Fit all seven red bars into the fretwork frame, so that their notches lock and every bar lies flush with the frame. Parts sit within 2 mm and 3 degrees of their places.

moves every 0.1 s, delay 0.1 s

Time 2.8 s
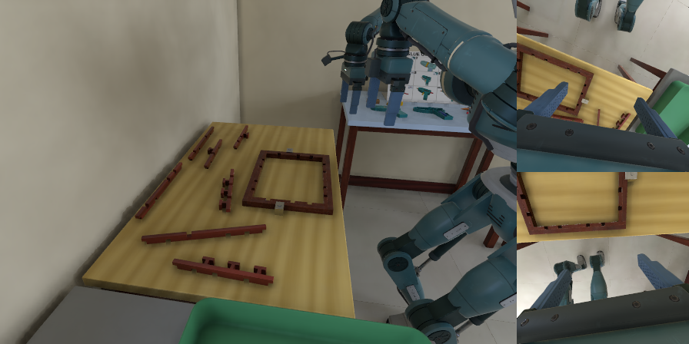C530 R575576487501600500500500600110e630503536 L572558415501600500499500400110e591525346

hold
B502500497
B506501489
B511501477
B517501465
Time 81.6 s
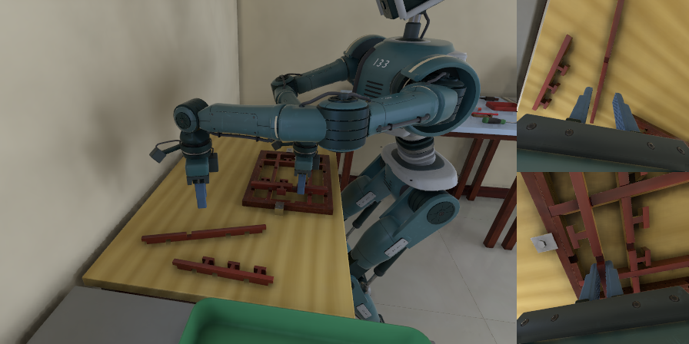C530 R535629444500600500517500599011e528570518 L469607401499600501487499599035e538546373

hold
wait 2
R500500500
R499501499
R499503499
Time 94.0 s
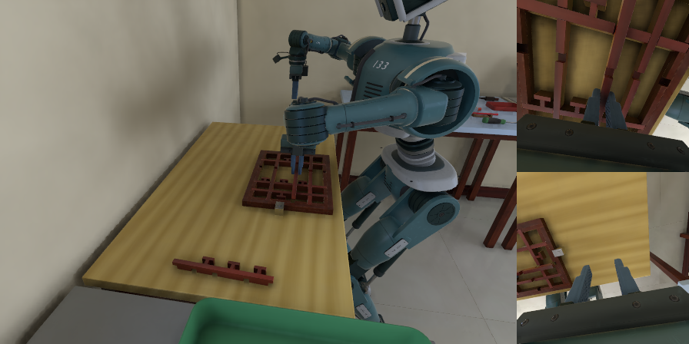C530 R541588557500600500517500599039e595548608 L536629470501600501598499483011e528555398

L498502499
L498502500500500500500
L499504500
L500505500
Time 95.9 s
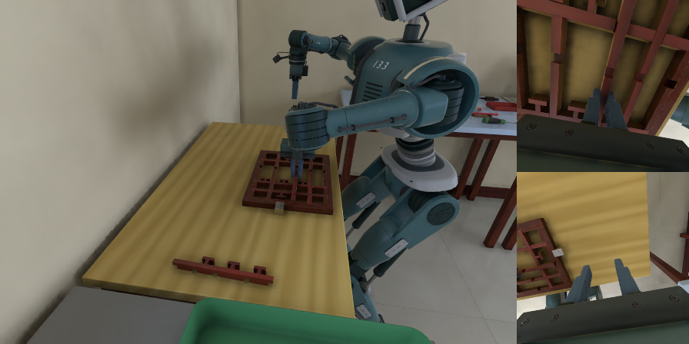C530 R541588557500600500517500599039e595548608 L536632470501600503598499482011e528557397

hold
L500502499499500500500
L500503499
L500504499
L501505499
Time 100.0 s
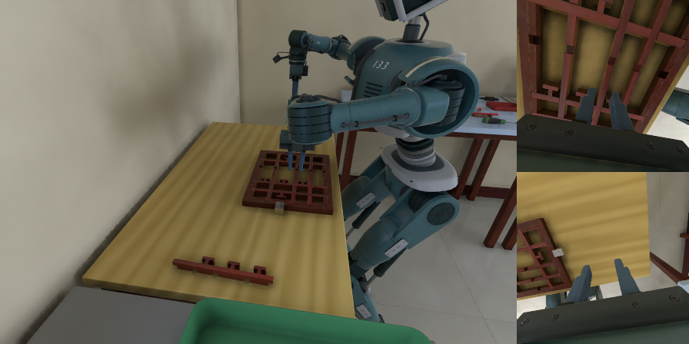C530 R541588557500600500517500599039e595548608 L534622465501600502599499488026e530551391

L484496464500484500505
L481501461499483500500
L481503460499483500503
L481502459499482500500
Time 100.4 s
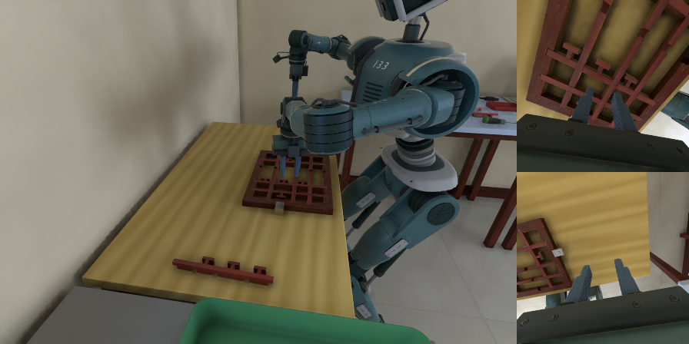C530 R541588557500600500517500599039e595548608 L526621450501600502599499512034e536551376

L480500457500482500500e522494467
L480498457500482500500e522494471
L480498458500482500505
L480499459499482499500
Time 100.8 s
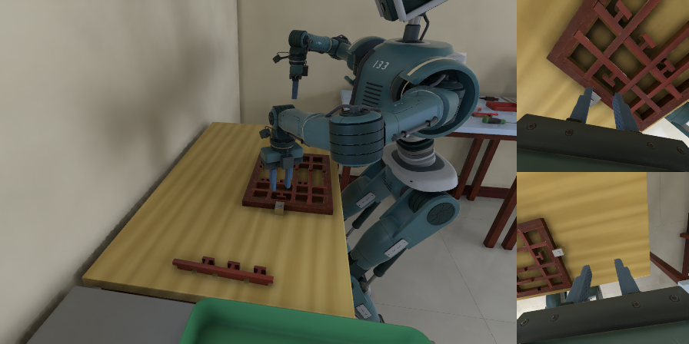C530 R541588557500600500517500599039e595548608 L517621430500600502591499541039e546549363

L479499460499483500500
L479500460499483500500
L480500460500482500505
L482501459500482500500
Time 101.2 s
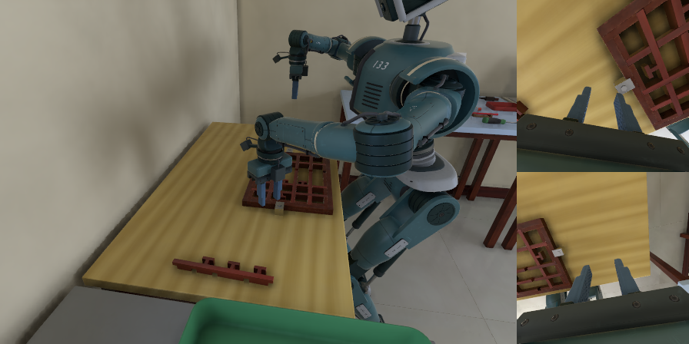C530 R541588557500600500517500599039e595548608 L509621415501600502579498561044e553549356

L483501459500482500500
L482500460499483500500
L482500461499483500505e508497493
L481500461499482500500
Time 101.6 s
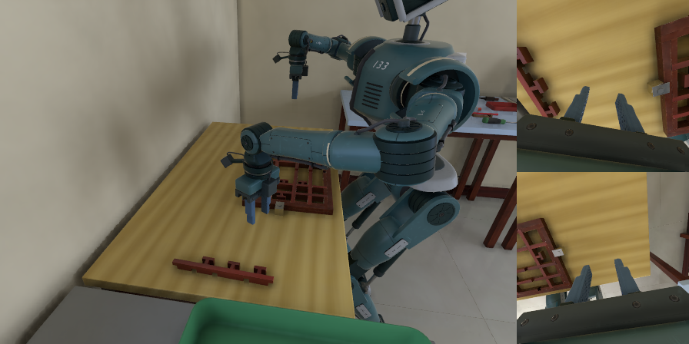C530 R541588557500600500517500599039e595548608 L501621396500600502558499581049e558549352

L480501460500482500500
L481500459500482500500
L483500458499483500504
L484503461499484501500
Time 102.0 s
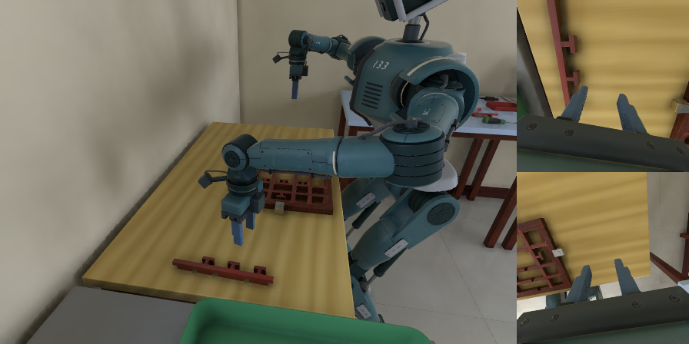C530 R541588557500600500517500599039e595548608 L493621381500600501538499592053e560550351

L484510468499486501500
L488518479500491500500
L493523489500495500500
L498522496
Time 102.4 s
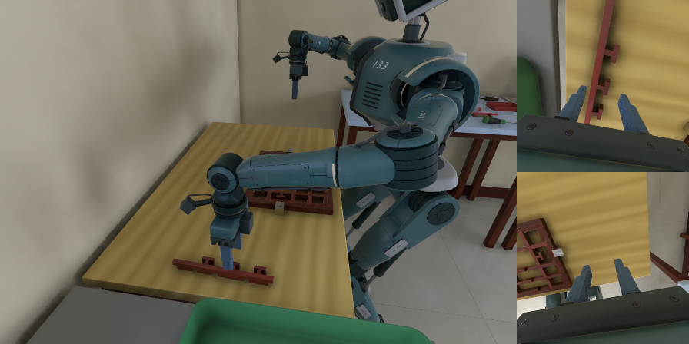C530 R541588557500600500517500599039e595548608 L488627371500600502524498597053e558553353

L500518499
L500514500
L500511500
L499506500
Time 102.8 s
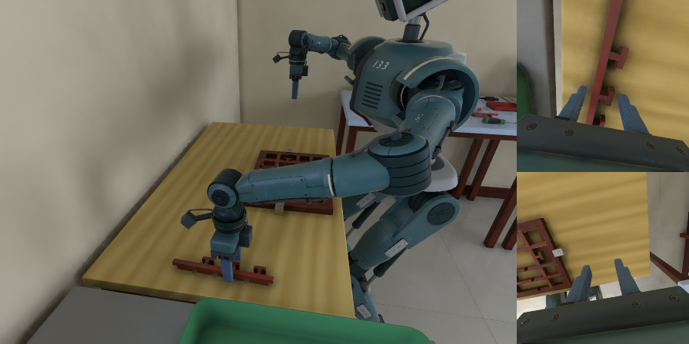C530 R541588557500600500517500599039e595548608 L488634371500600501524499597053e557555353

hold
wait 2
L500500500500500500460
L500500500500500500460
L500500500500500500460
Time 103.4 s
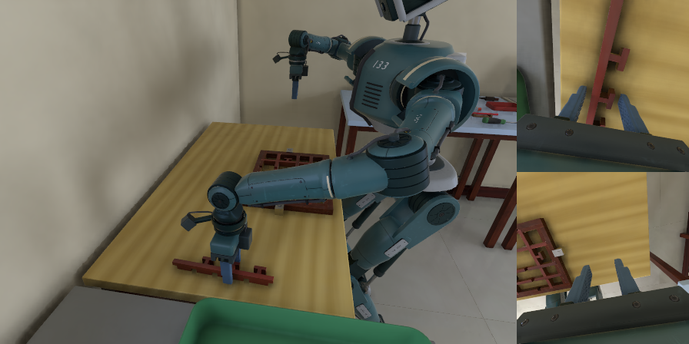C530 R541588557500600500517500599039e595548608 L488634371500600501524499597048e557555353

L500500500500500500460
L501500500500500500465
hold
L500500500
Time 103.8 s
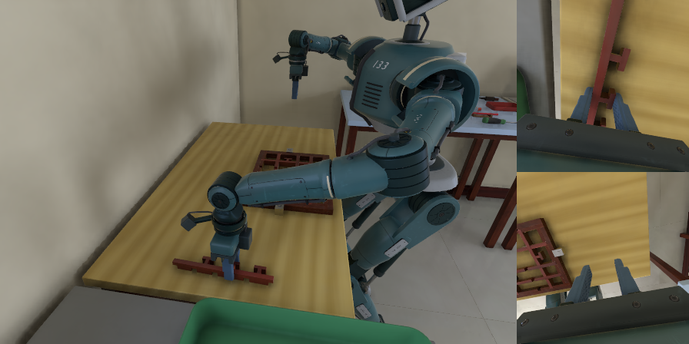C530 R541588557500600500517500599039e595548608 L488634371500600501524499597033e557555353

hold
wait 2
L500496500
L500490500500502500500
L500483500500506500500
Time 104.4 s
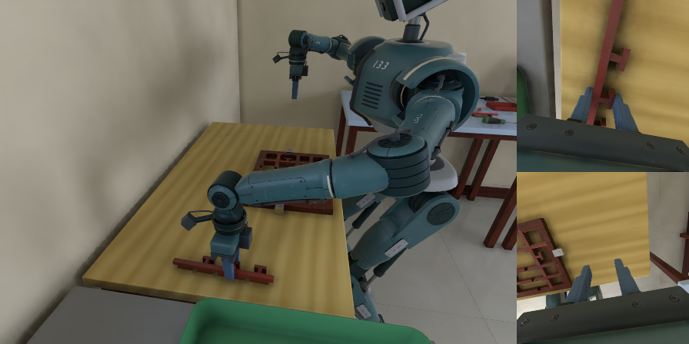C530 R541588557500600500517500599039e595548608 L488632371500600501526499596033e558555353

L500479500500510500500
L501477501500515500500e503488497
L501478504500518500500
L502481509500519500500
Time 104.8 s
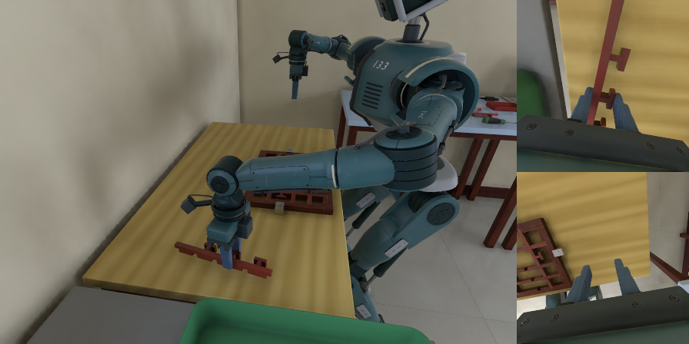C530 R541588557501600500517500599039e595548608 L489624371500600501544499590033e559551352

L504486513500519500500
L507492517500519500500
L509496522500519500500
L510498525500519500500
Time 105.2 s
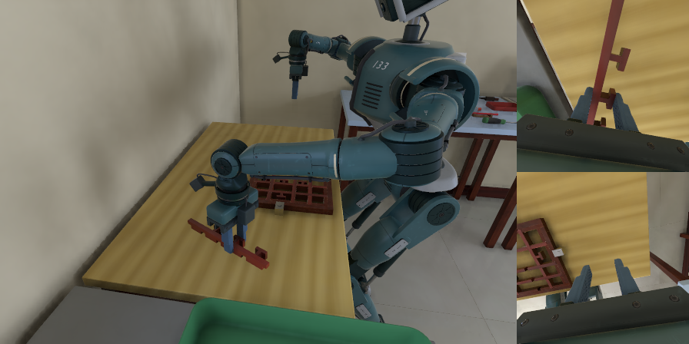C530 R541588557500600500517500599039e595548608 L492619380500600501570500572033e560549351

L510498526500520499500
L509499526500520499500
L509500527500519500500
L510501527501519500500
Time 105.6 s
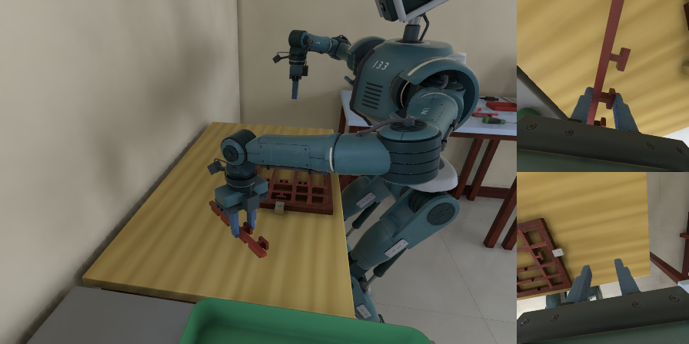C530 R541588557500600500517500599039e595548608 L495619389500600500586499552033e558549352

L512501527501519500500
L512501526500519500500
L512501526500519500500
L512501526500519500500e493498504
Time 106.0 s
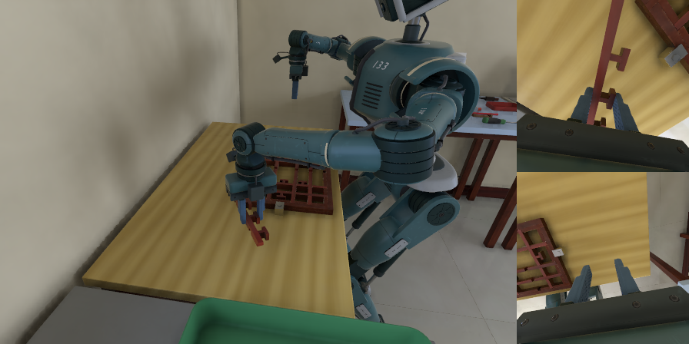C530 R541588557500600500517500599039e595548608 L500620400500600501597499526033e557550353

L511501527501520500500e492497505
L511500527501520500500e491498508
L510500528500519499500
L510499527500519500500
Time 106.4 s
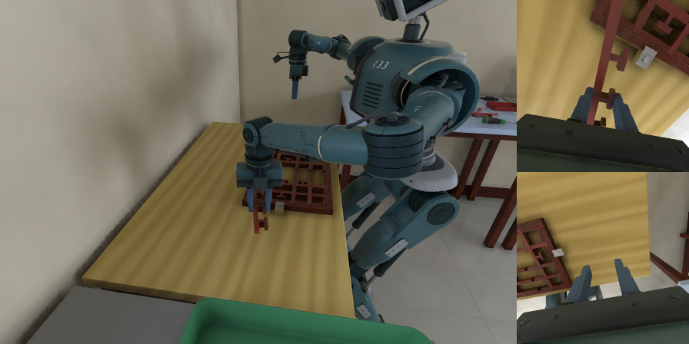C530 R541588557500600500517500599039e595547608 L505620412501600501600499497033e553549357

L510499526500519500500
L510500526500519500500
L509501526500519500500
L509501527500520500500
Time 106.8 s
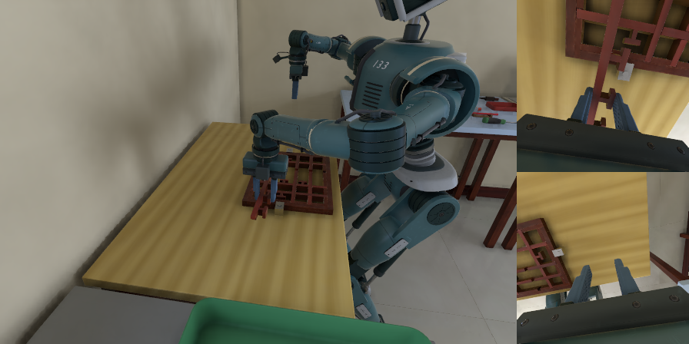C530 R541588557501600500517500599039e595547608 L509620424501600500594499466033e548549361

L509500527501520500500
L510500528501519500500
L510500528500519500500
L510500528500519500500e485498518
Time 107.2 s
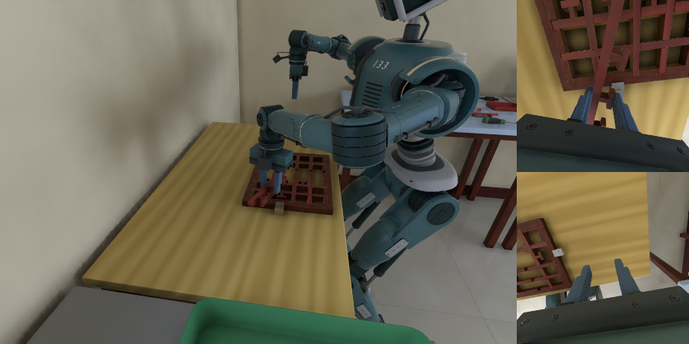C530 R541588557500600500517500599039e595547608 L513620434501600500582499443033e542550367

L510500528500519500500e485497519
L510500528500519500500
L509501528500520500500
L509501527500520500500
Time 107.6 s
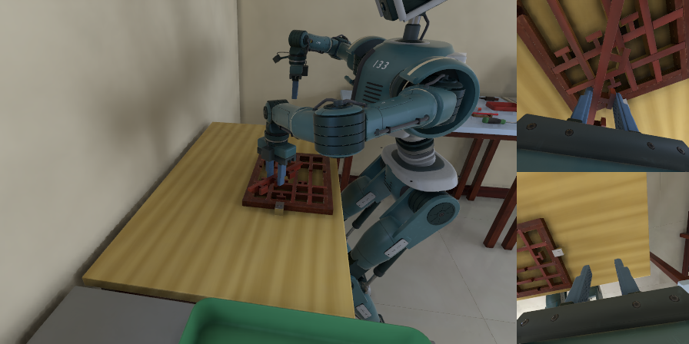C530 R541588557500600500517500599039e595547608 L517620446501600500563499422033e537549376

L509500526501519500500
L511499525501519500500
L511499525500519500500
L511499526500519500500
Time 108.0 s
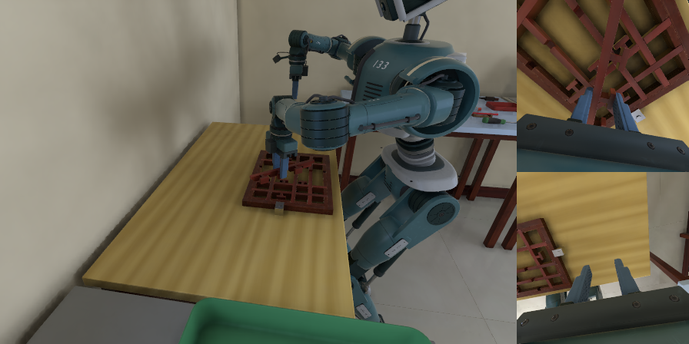C530 R541588557500600500517500599039e595547608 L522620458501600500535499406033e532550385

L510500526500519500500
L509503526500519500500
L507505525500519500500
L506508525500520500500
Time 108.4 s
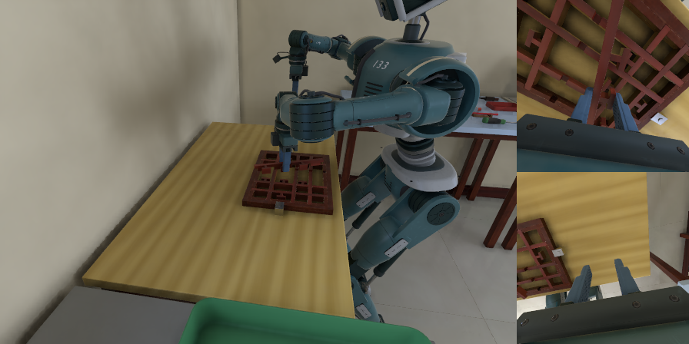C530 R541588557500600500517500599039e595547608 L525621468501600499511499401033e528551395

L504510524501519500500
L503511522501516500500
L503511519500513500500
L503510515500509500500
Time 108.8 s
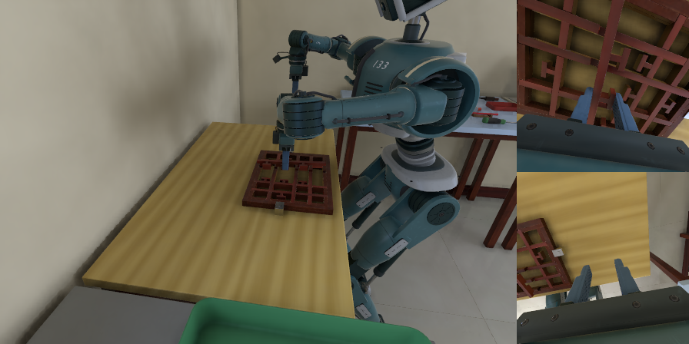C530 R541588557500600500517500599039e595547608 L527626478501600499485499401033e527554404

L502508510500505500500
hold
hold
L500500500
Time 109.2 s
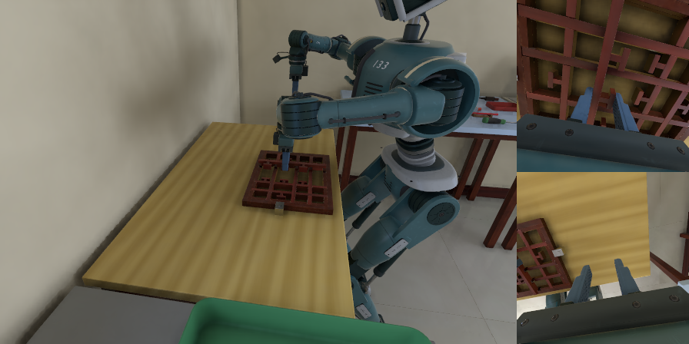C530 R541588557500600500517500599039e595547608 L527628480501600499482499402033e526555407

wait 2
L501500500
L502502499500501500500
L502502499
L501502500
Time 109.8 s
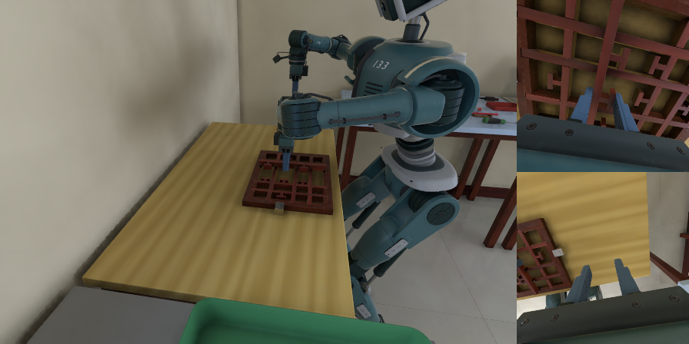C530 R541588557500600500517500599039e595547608 L528629480501600499481499402033e526555407

hold
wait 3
L500501500
L500502499
L500504499
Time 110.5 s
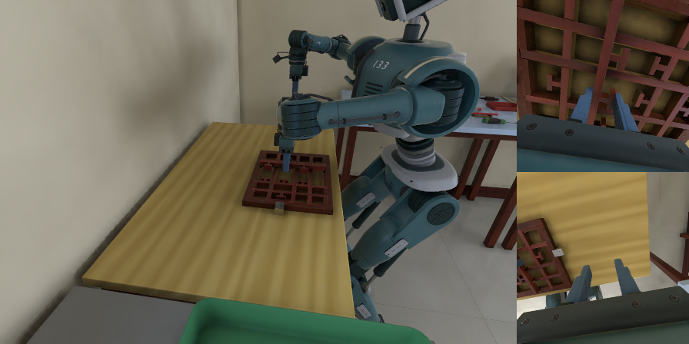C530 R541588557500600500517500599039e595547608 L528629480501600499481499402033e526556407

L500504500
L500504500
hold
L500502500
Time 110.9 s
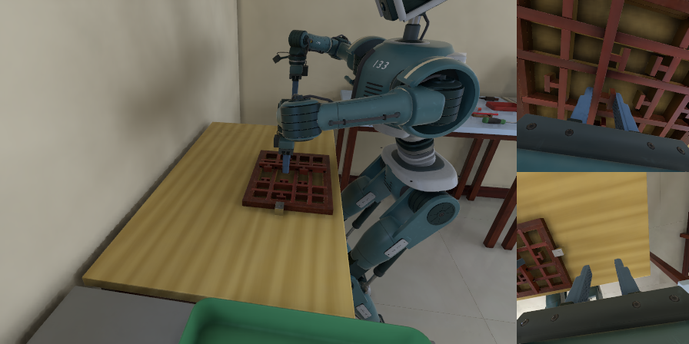C530 R541588557500600500517500599039e595547608 L528631480501600499481499402033e526556407

hold
hold
hold
L500501500
L500501501
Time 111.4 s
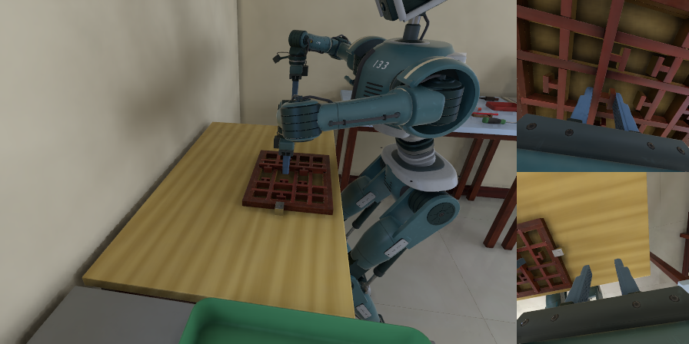C530 R541588557500600500517500599039e595547608 L528631480501600499481499402033e526557407

L500502501
L500502501500499500500
L500502500
L500502500
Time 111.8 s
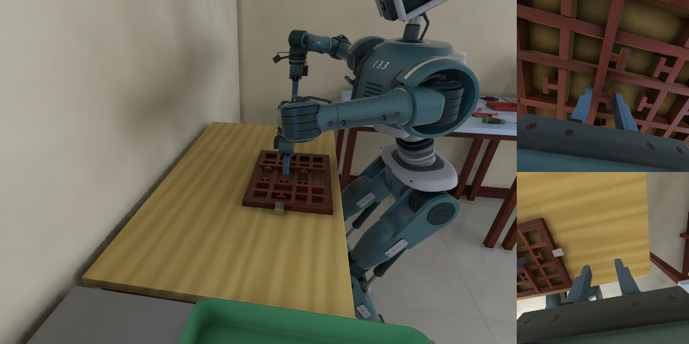C530 R541588557500600500517500599039e595547608 L528632480501600499482499402033e526557408

L500502500
L500503499
L500504499
L499505499
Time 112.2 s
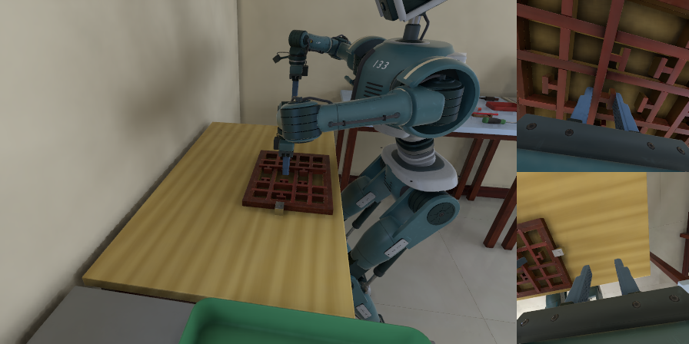C530 R541588557500600500517500599039e595547608 L528633480501600499482500402033e527558408

L499504500
L500503500
L500503500
L500503500
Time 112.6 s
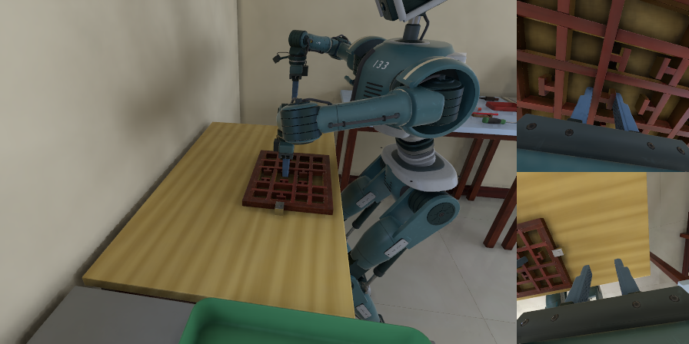C530 R541588557500600500517500599039e595547608 L528634480500600499482499402033e527558408

L500503500
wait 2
L501502499
L501501499500500499515
hold
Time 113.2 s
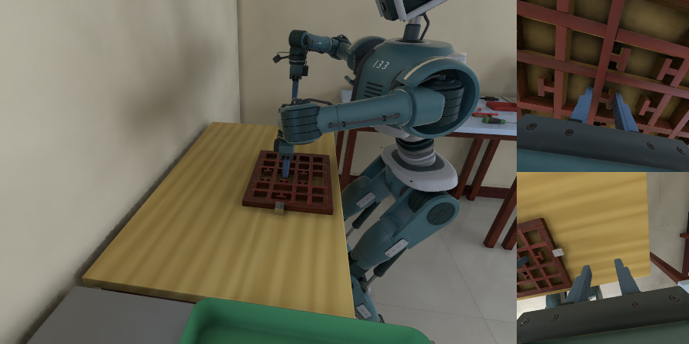C530 R541588557500600500517500599039e595547608 L528634480500600500482500402033e527558408

hold
hold
L500498500
L500493500
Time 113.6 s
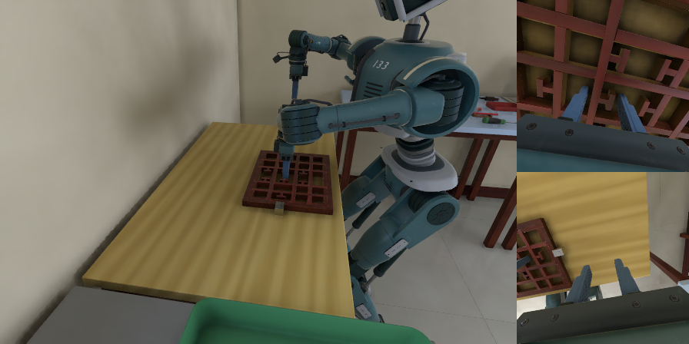C530 R541588557500600500517500599039e595547608 L528635480500600499482500402048e527559408

L500486500
L500477499
L501470499
L502464495
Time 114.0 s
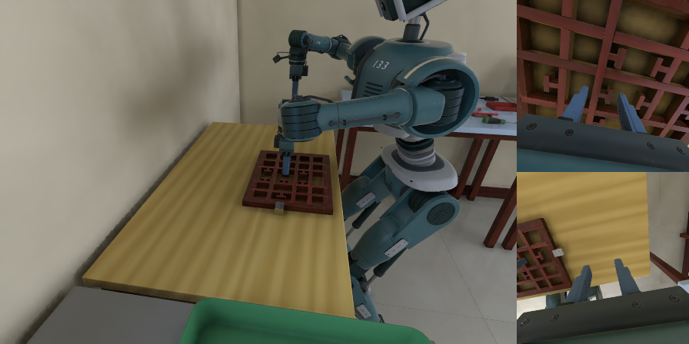C530 R541588557500600500517500599039e595547608 L528627479500600500482500402048e526554406

Re499500500 L504461490500500500504e501474488
L507461482
L511463477500500500505
L512464473
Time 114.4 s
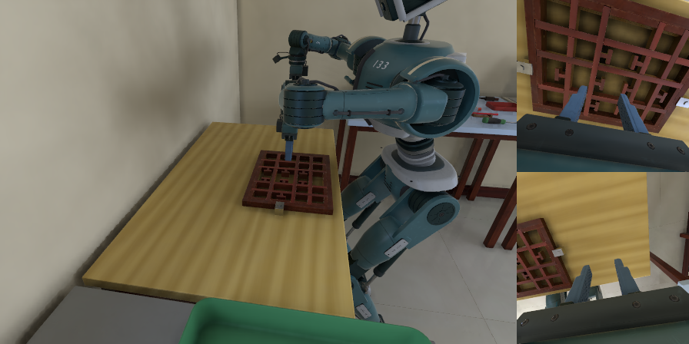C530 R541588557501600500517500599039e595547608 L531609473500600500482500402054e528543398

L512465473
L512466473
L512467473499500499505
L510469474
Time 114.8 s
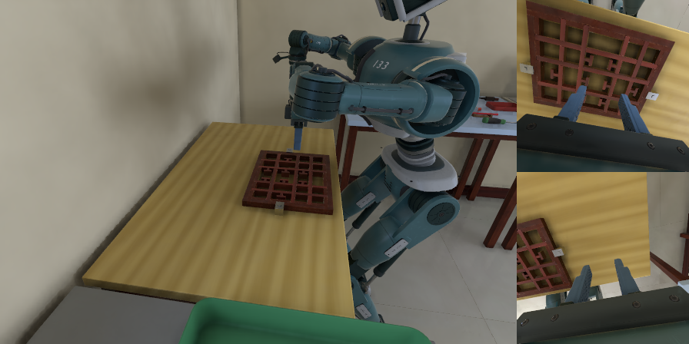C530 R541588557500600500517500599039e595547608 L535596462500600500482500402059e533536386

L508473476
L506479482
L505486488
L503493493
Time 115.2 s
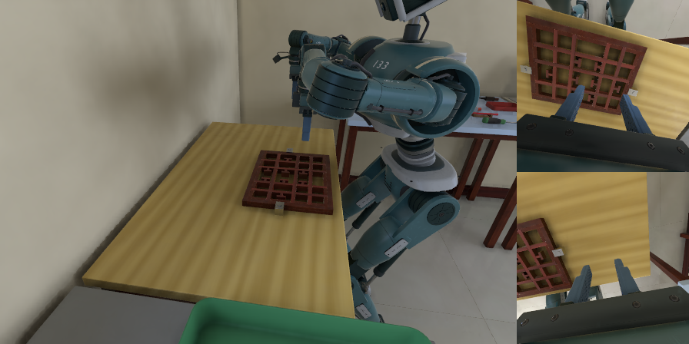C530 R541588557500600500517500599039e595547608 L539585453500600499482500402059e537532378

hold
hold
hold
hold
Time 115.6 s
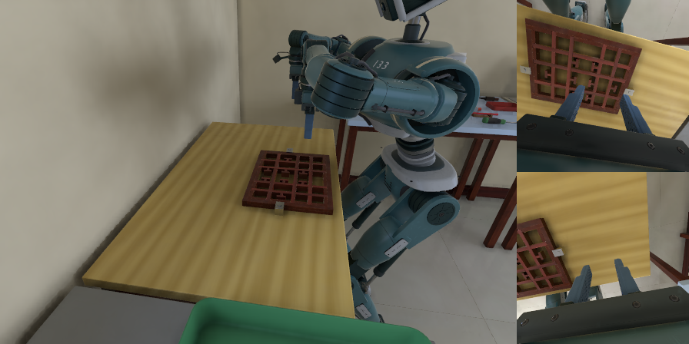C530 R541588557500600500517500599039e595547608 L539585452500600499482499402059e538532378

hold
hold
hold
hold
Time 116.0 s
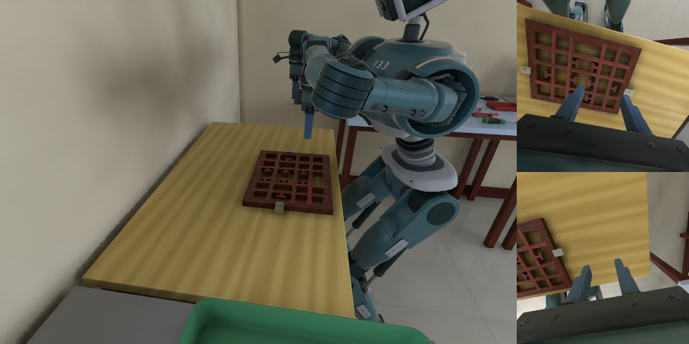C530 R541588557500600500517500599039e595547608 L539585452501600499482499402059e538532378

hold
hold
hold
hold
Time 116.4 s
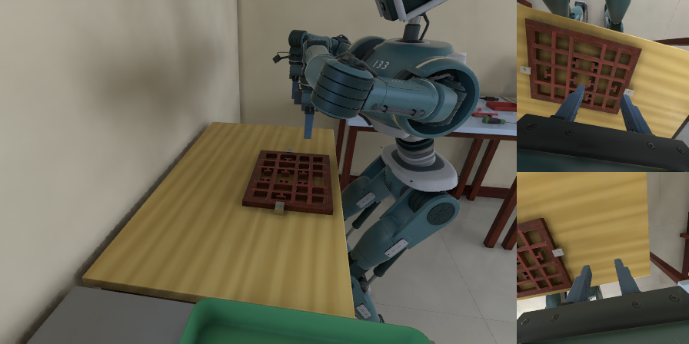C530 R541588557500600500517500599039e595547608 L539585452501600499482499402059e538532378

done
